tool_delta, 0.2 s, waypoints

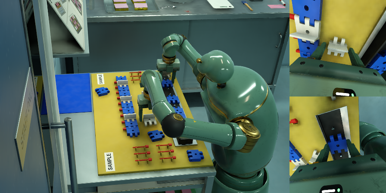R 151 1012 1665, -1 100 1, 99 1 14, 54. L 61 1046 1389, 1 100 0, 98 -1 19, 72. Base. Camera 1083, 2 56 83, 100 -4 0

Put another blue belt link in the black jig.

R500500500500500500488 L500500504 B500500500
